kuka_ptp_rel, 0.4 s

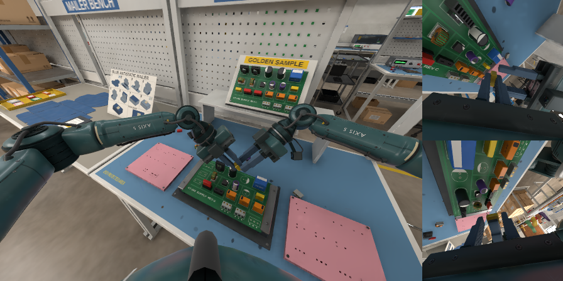R joints 75 55 -77 105 -57 68 138, 412 -113 145, -18 71 -68, -97 0 26, 37. L joints 83 23 -86 96 -68 55 -110, 412 -89 143, -19 -68 -71, 17 -73 66, 11. Torso joints 396. Base. Camera 115 -2 480, 78 -2 -63, -3 -100 0

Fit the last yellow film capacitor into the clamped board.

R: PTP_REL {A1 1.14, A2 2.47, A3 3.27, A4 -0.96, A5 -0.60, A6 6.55, A7 -16.03}
L: PTP_REL {A1 4.78, A2 0.60, A3 -3.84, A4 0.89, A5 -1.56, A6 3.58, A7 12.41}
L: GRIP(0.0)
